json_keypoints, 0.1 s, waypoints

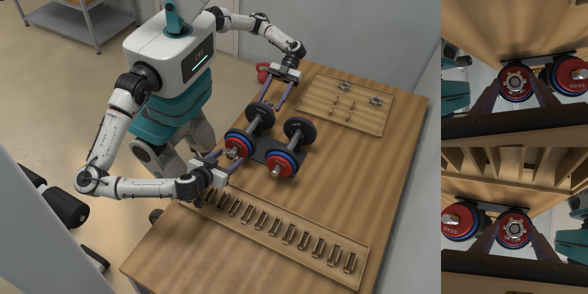R 372 -188 85, 4 90 -43, -100 3 -1, 70. L 379 118 85, -4 -90 -43, 100 -3 -1, 70. Base. Camera 713 -831 988, -33 56 -76, 87 49 -1
{"right": {"points": [367.5, -296.8, 136.5, 416.9, -189.7, 86.1, 326.5, -186.8, 84.7]}, "left": {"points": [382.8, 226.9, 135.8, 423.7, 116.9, 84.2, 333.3, 119.9, 85.4]}, "base": [0.0, 0.0, 0.000]}

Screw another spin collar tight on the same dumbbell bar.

{"right": {"points": [356.8, -296.3, 134.2, 416.2, -189.6, 94.9, 328.3, -186.8, 73.8]}, "left": {"points": [394.0, 225.7, 135.6, 422.2, 116.4, 74.7, 334.4, 119.3, 96.1]}}
